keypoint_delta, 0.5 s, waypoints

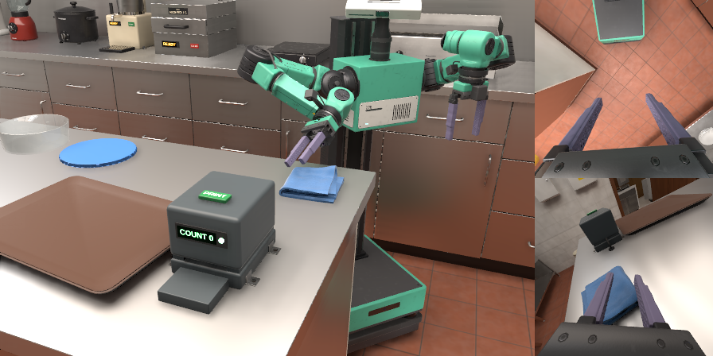R 67 430 1060, -52 38 -77, -64 42 64, 38. L 517 423 1231, 0 100 0, 92 0 40, 80. Camera 486, 0 41 91, 100 0 0

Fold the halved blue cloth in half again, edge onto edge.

R518483481463498514482524544 L499500500
